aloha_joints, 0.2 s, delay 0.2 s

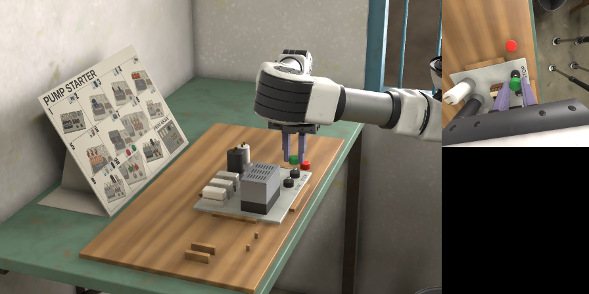R joints -51 104 93 126 80 79 7, 622 -84 73, 0 -1 -100, -99 -16 0, 23. Torso joints 588. Camera -35 1311 791, 48 -78 -41, -86 -51 -3
[-0.887, 1.821, 1.620, 2.194, 1.392, 1.380, 0.122, 0.21, 0.588]

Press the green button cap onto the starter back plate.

[-1.017, 1.801, 1.628, 2.242, 1.420, 1.383, 0.203, 0.12, 0.588]
